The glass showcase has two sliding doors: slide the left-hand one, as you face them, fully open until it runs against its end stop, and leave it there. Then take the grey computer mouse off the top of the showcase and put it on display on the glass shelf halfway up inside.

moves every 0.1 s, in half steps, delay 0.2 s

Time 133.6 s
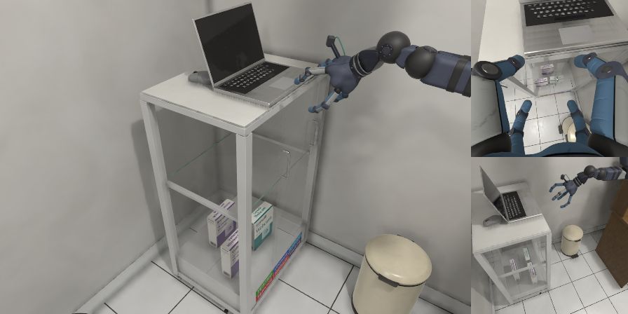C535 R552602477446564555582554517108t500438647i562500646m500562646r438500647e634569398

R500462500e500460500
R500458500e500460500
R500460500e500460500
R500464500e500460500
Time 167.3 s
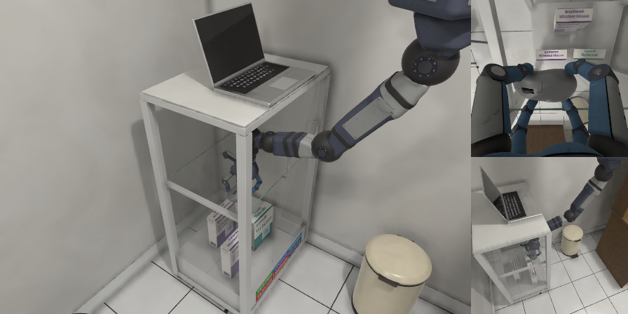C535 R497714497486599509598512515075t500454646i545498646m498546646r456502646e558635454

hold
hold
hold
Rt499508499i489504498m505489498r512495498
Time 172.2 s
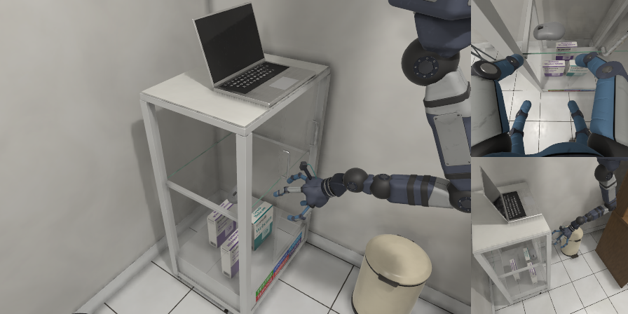C535 R539697465436564542577557529112t500436647i564500647m500564647r436500647e634640403

done
